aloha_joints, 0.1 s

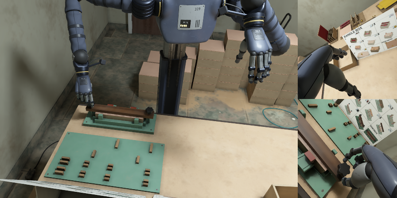R joints 66 111 -118 114 55 -4 22, 278 -507 109, 0 1 -100, 100 8 0, 24, tips 7 20 125, 26 73 126, 6 45 69, -10 42 62, -22 41 56. L joints 77 14 -44 97 40 -115 51, 576 61 463, 0 0 -100, -100 0 0, 96, tips 15 12 123, 21 -106 124, 4 -106 125, -13 -107 122, -28 -104 102. Torso joints 795. Base. Camera 1207 -366 902, -75 13 -65, 14 99 3
[1.348, 0.245, -0.775, 1.695, 0.700, -2.007, 0.889, 1.00, 0.015, 0.012, 0.123, 0.021, -0.106, 0.124, 0.004, -0.106, 0.125, -0.013, -0.107, 0.122, -0.028, -0.104, 0.102, 1.160, 1.938, -2.055, 1.988, 0.959, -0.078, 0.385, 0.25, 0.007, 0.020, 0.125, 0.026, 0.073, 0.126, 0.006, 0.045, 0.069, -0.010, 0.042, 0.062, -0.022, 0.041, 0.056, 0.795, 0.000, 0.000, 0.000]

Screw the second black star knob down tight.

[1.348, 0.245, -0.775, 1.695, 0.700, -2.007, 0.889, 1.00, 0.015, 0.012, 0.123, 0.021, -0.106, 0.124, 0.004, -0.106, 0.125, -0.013, -0.107, 0.122, -0.028, -0.104, 0.102, 1.161, 1.937, -2.056, 1.988, 0.959, -0.079, 0.385, 0.13, -0.002, 0.029, 0.124, 0.034, 0.064, 0.125, 0.006, 0.045, 0.069, -0.010, 0.042, 0.061, -0.022, 0.041, 0.056, 0.795, 0.000, 0.000, 0.000]
